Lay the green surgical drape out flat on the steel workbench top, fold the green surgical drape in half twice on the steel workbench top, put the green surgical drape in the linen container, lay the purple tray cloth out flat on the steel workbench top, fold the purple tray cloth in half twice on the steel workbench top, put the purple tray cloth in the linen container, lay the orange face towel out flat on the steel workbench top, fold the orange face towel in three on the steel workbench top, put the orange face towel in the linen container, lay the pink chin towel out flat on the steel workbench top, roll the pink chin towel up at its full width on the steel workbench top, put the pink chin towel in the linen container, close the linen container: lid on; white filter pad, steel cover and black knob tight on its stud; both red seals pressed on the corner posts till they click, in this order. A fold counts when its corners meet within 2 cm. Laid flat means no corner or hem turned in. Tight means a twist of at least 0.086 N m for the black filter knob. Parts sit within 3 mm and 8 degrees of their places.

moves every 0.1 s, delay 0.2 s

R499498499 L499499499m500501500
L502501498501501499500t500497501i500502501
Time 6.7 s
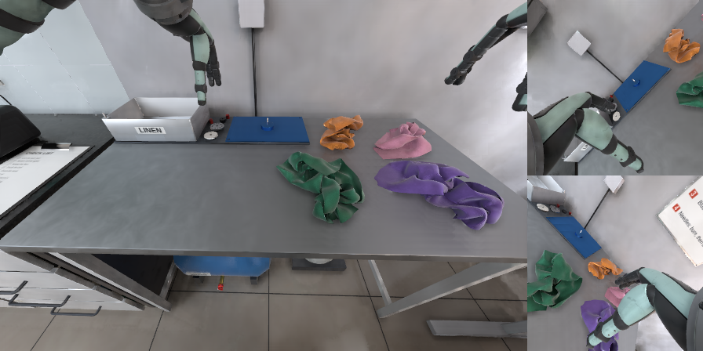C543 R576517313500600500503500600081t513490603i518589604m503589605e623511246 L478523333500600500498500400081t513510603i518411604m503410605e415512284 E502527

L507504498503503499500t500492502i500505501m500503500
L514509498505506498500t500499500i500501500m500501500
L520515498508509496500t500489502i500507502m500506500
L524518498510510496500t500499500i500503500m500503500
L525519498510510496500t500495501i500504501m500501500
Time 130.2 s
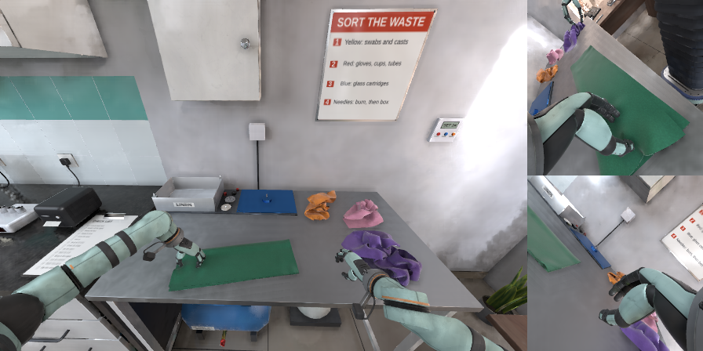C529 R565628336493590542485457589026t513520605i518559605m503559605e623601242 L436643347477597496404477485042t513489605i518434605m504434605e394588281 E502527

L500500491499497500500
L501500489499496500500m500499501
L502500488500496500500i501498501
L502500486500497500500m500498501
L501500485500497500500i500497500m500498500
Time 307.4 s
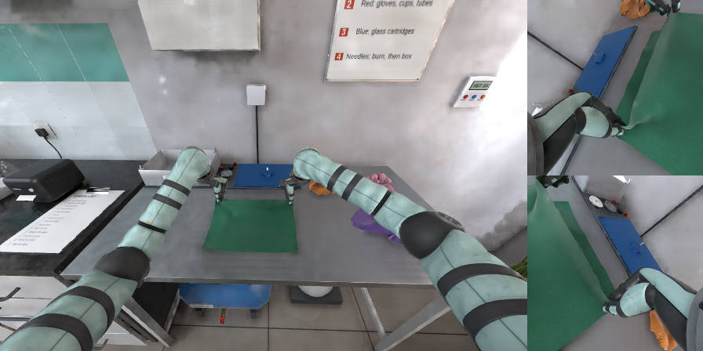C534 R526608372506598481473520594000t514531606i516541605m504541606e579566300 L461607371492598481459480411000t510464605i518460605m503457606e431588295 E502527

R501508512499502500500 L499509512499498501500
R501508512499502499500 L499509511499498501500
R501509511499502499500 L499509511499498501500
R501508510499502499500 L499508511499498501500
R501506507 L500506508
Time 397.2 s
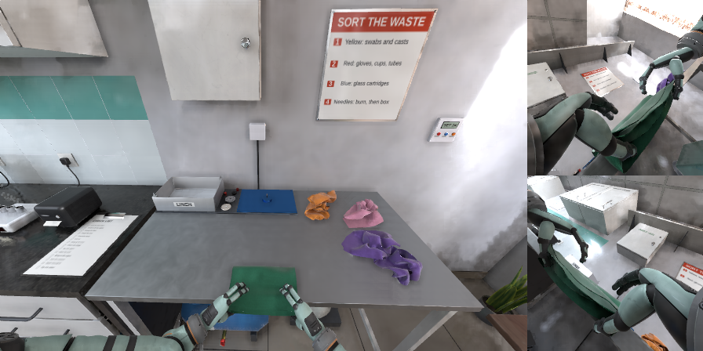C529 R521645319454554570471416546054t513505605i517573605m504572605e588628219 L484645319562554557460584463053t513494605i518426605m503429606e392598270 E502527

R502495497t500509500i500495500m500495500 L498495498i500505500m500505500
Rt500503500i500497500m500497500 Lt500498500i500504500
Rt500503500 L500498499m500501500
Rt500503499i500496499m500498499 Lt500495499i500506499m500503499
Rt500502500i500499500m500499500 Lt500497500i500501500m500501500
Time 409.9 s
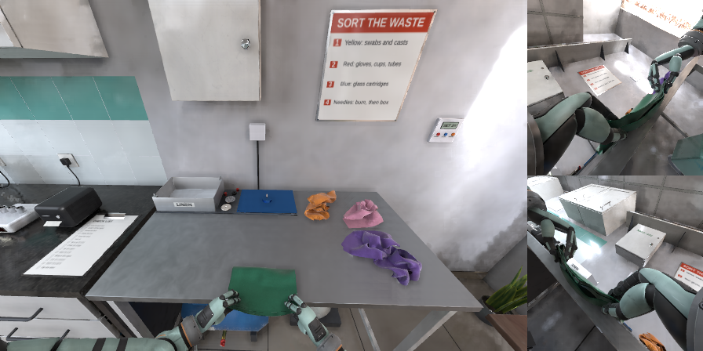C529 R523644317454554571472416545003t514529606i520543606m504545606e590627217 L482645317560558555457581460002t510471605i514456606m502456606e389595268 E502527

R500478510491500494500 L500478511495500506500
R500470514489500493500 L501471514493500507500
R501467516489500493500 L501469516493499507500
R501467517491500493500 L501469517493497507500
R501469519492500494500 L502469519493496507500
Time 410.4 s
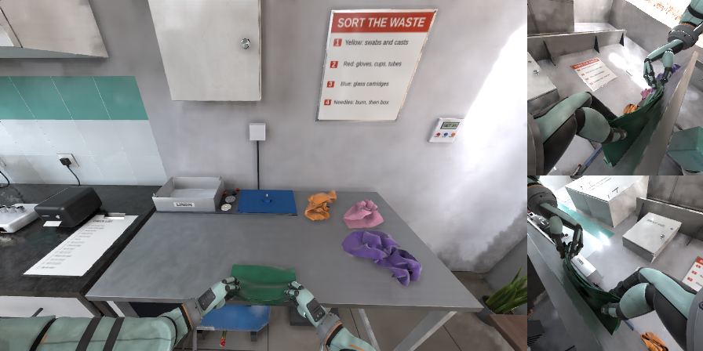C529 R522633323460569560463428559003t514529606i520543606m504544606e588628222 L482633323553570549450572452002t510470605i514456606m502456606e386584274 E502527

R501470520492500495500e490503536 L503469520494496507500
R501470521493501495500e490501540 L502469521494496506500
R501470521493501495500e493497543 L502469521494495506500
R501469520494500496500t501524491 L501468520495495505500
R501469519496500497500 L501468518496496504500
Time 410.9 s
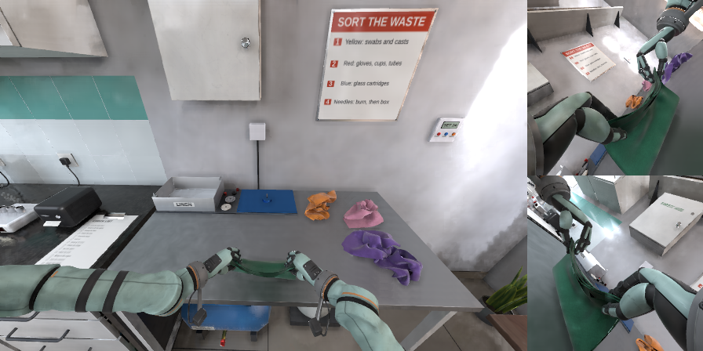C529 R522617334468581549457441568003t514529606i520543606m504544606e583629242 L482617335540581543446559440002t510470605i514456606m502456606e389563285 E502527

R502469519497500497500 L501469517497497503500
R501469518498500497500 L501469518497497502500e511459509
R501469518498500498500e499495522 L500469518497497502500e516454509
R502469518497501498500e496481535 L501469517498497503500e520449507
R501468518497501498500 L502469517498496503500e528441505
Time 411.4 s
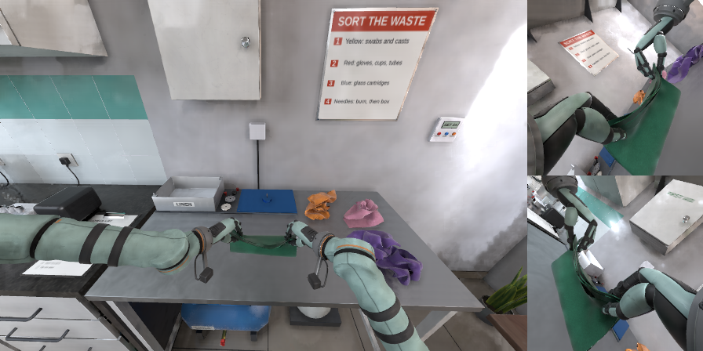C529 R522602344471585544454447571002t514529606i520543606m504544606e582623260 L483602344534585540447553434002t510470605i514456606m502456606e393546290 E502527

R502471516498500498500 L501471516498496503500e533442502
R502476512 L500474513498497502500e528454498
R501483508499500499500 L500482508e520470497
R501491503 L499491503500499501500
hold
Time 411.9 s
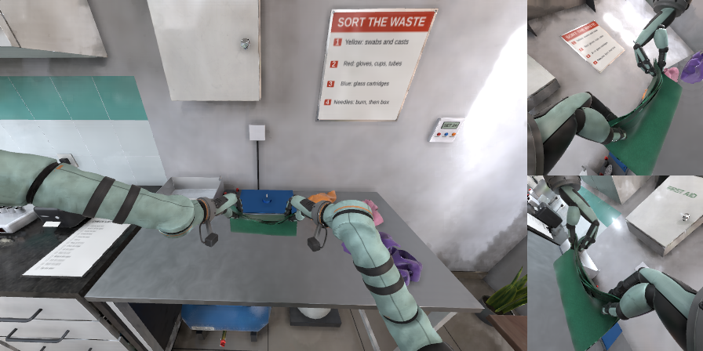C529 R522588352473587540453451573002t514529606i520543606m504544606e580613277 L483589353529588538449548429002t510471605i514456606m502456606e406519291 E502527

R500499500
L500499498500500501500
hold
hold
hold
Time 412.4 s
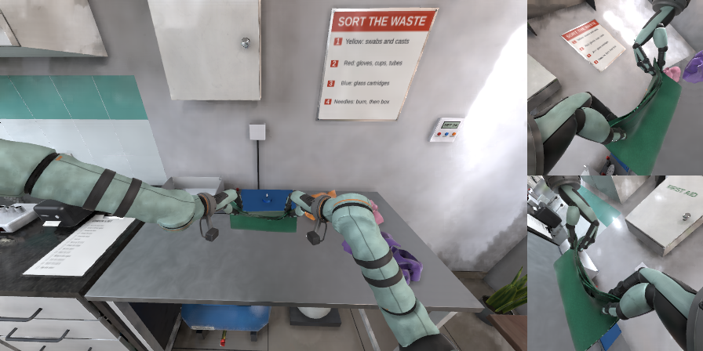C529 R522587353473588540453452574002t514529606i520543606m504544606e580611279 L483587353528588538449548428002t510471605i514456606m502456606e409515290 E502527

hold
hold
hold
hold
hold
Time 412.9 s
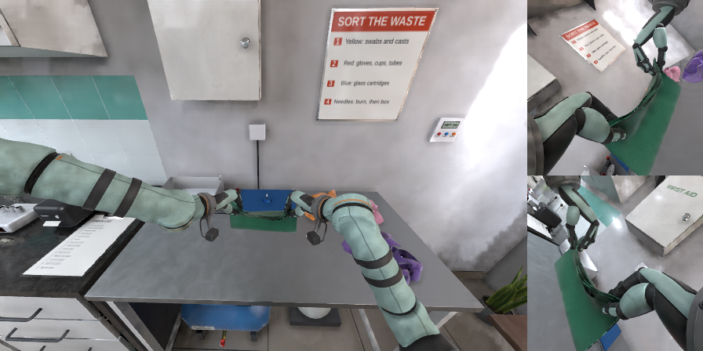C529 R522587353473588540453452574002t514529606i520543606m504544606e580611279 L483587353528588538449548428002t510471605i514456606m502456606e409515290 E502527

hold
hold
hold
hold
E502501
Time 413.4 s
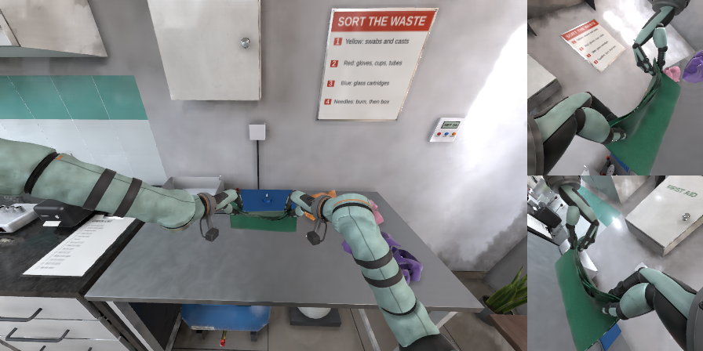C529 R522587353473588540453452574002t514529606i520543606m504544606e580611279 L483587353528588538449548428002t510471605i514456606m502456606e409515290 E502527

E516509
E542524
E575543
E606561
R501500498 E630575
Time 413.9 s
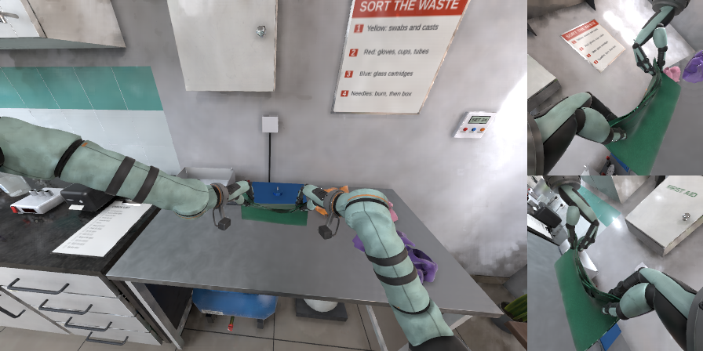C532 R535585351478588542460452578002t514529606i520543606m504544606e585610272 L496586355532588535442548434002t510471605i514456606m502456606e416513300 E507530

E643583
E644583
L499499499 E633577
E611564
E579546
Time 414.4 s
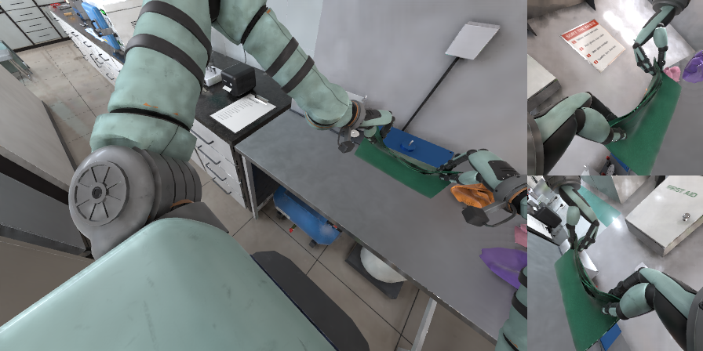C555 R609578304511588547522452585002t514529606i520543606m504544606e594602211 L582578333547588505413548489002t510471605i514456606m502456606e486506345 E549554

E545526
hold
hold
hold
hold
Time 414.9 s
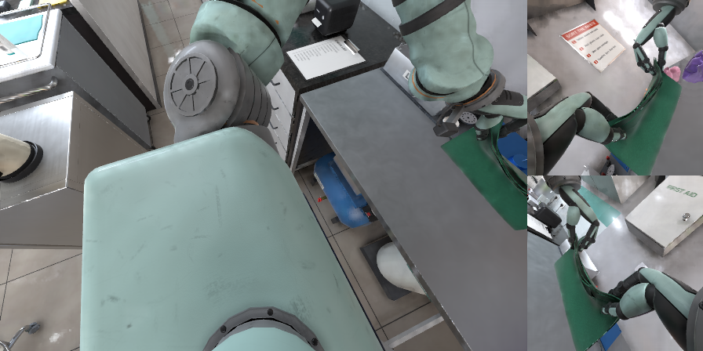C566 R627575267527588540550452572002t514529606i520543606m504544606e581600185 L612575304546588489414548520002t510471605i514456606m502456606e526503348 E569566

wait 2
E497498
E480488
E451472
E418453
E388436
E367423
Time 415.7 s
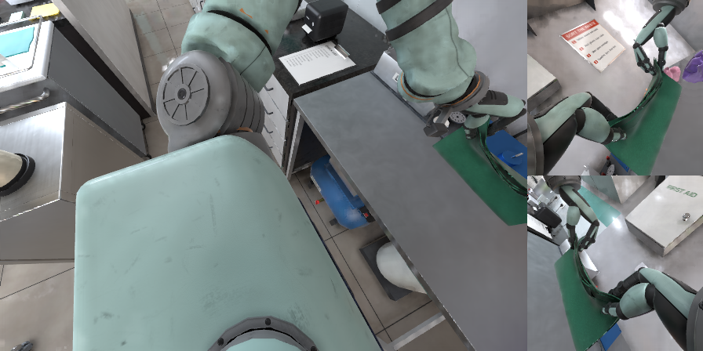C562 R623576280522588543541452578002t514529606i520543606m504544606e587600194 L603576315547588494413548509002t510471605i514456606m502456606e512504348 E562562

E356417
E357418
E370425
E394439
E427458
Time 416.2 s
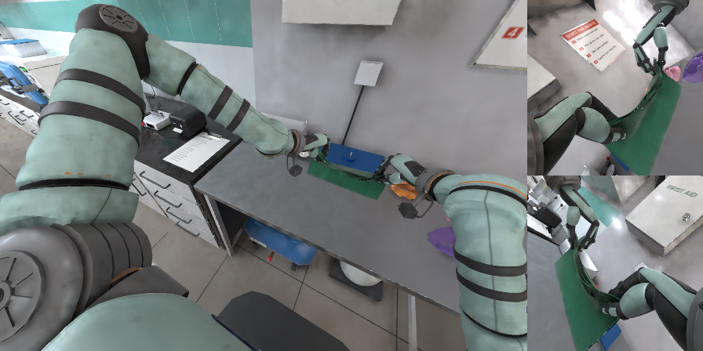C542 R570582338491588547485452586002t514529606i520543606m504544606e594607247 L533582354541588524425548454002t510471605i514456606m502456606e441510324 E524540

hold
hold
hold
hold
hold
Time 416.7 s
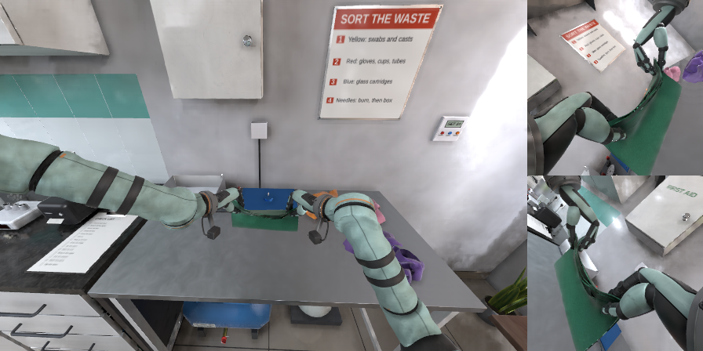C529 R523587353473588540453452574002t514529606i520543606m504544606e580611279 L483587354528588538449548429002t510471605i514456606m502456606e409515291 E502527

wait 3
R502499506 L500499505
R502499513501501500500 L500498512501500500500
R502499522502501501500 L501498522502500499500e507506508
R502498530502500501500 L501498529502500498500e509509511
R502497534502500501500 L501497532502500499500
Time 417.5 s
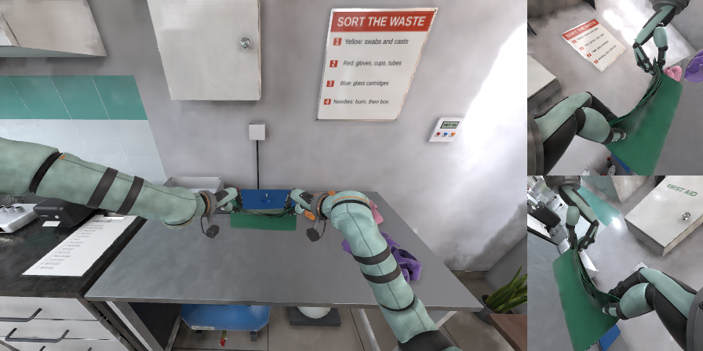C529 R522586358473587541453451574002t514529606i520543606m504544606e579610282 L482587358528587539449548429002t510471605i514456606m502456606e410516292 E501527

R502497534503500501500 L502497533503500499500e510513512
R503498534503501501500 L502497533503500498500
R503497534503501501500 L502497532503500498500
R502497534504501501500 L501497532503500499500e510519513
R502498534504501501500 L501496533503499499500e511521513
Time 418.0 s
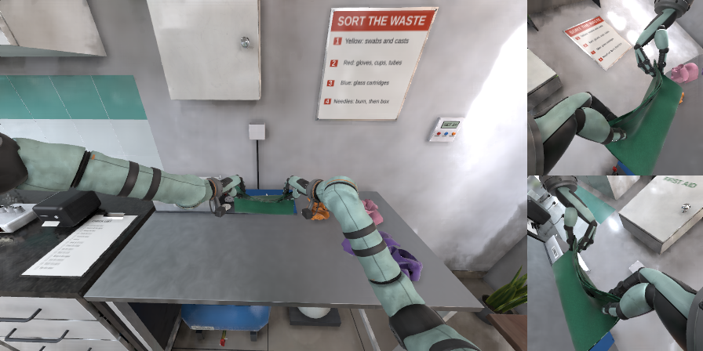C529 R523585376471585543454448572002t514529606i520543606m504544606e576602289 L483586376531585542451552431002t510471605i514456606m502456606e415523298 E501527

R502498533503500501500 L501496532503499498500e509526513
R502498532503500501500 L501498530503500498500e508529512
R502498525503501501500 L500498524e506528510
R502499516 L500499515502499499500
R502499507 L500499506
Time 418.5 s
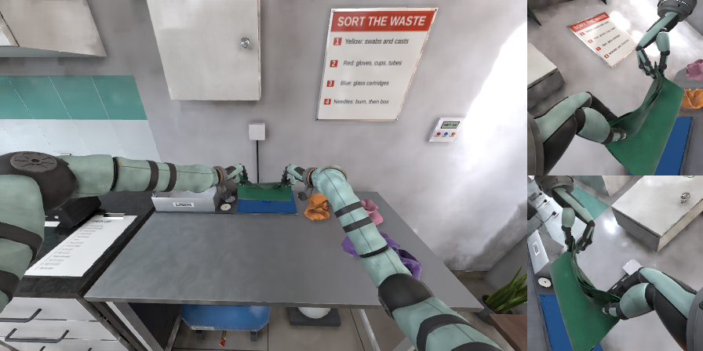C529 R523584394469583547455444569002t514529606i520543606m504544606e573594296 L484585393533583545452556433002t510471605i514456606m502456606e419533303 E501527

hold
L500498498
hold
hold
B500501500
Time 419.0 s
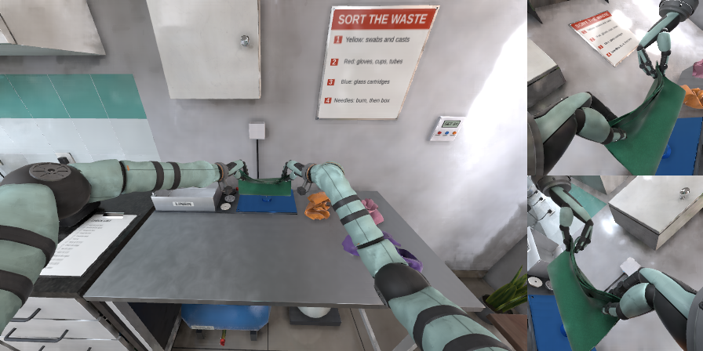C529 R523583398469582548456443569002t514529606i520543606m504544606e572590298 L484584397533582547453558433002t510471605i514456606m502456606e420537304 E501527

R500499499 B502506500
B504515500
B506524500
B509533500
B511541500
